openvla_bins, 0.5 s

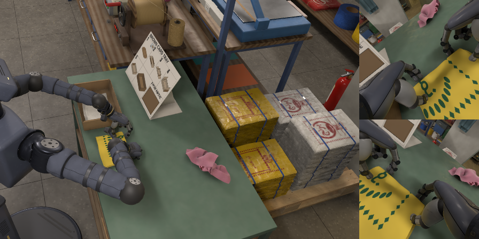R -243 177 1768, -24 57 78, 78 -36 51, 43, tips 15 18 124, 23 75 125, 7 76 125, -10 40 66, -21 39 59. L -296 77 1856, -11 81 58, -97 4 -23, 42, tips 15 -18 124, 24 -76 125, 6 -75 125, -10 -41 66, -21 -39 60. Base. Camera 2270, 11 -69 -72

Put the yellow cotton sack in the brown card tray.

123 131 125 128 128 128 72 128 130 128 128 124 128 128 125 128 128 128 128 128 128 128 122 129 128 128 128 128 70 128 124 128 128 132 128 128 132 128 128 128 128 128 128 128 128 128 128
